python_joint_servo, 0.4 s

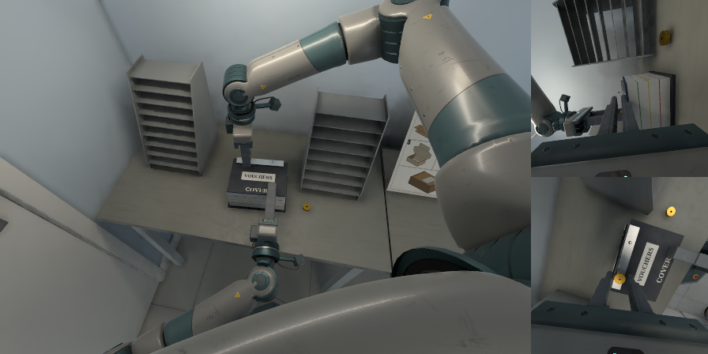R joints 92 26 -115 99 -92 66 0, 591 -117 120, 0 0 -100, -96 28 0, 35. L joints 10 9 -78 104 -73 -56 -8, 464 -157 110, 92 -40 1, 1 -1 -100, 10. Torso joints 742. Base. Camera 122 -23 715, 53 -18 -83, -31 -95 0
right.servo_j([1.607, 0.454, -2.006, 1.733, -1.613, 1.154, -0.007])
right.gripper.move(0.035)
left.servo_j([0.183, 0.164, -1.355, 1.823, -1.281, -0.972, -0.146])
left.gripper.move(0.010)
torso.move(0.742)
base.move(0.000, 0.000, 0.000)

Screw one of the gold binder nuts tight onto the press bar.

right.servo_j([1.618, 0.456, -2.016, 1.743, -1.607, 1.144, -1.003])
left.servo_j([0.182, 0.164, -1.354, 1.827, -1.268, -0.973, -0.157])
left.gripper.move(0.011)
torso.move(0.740)
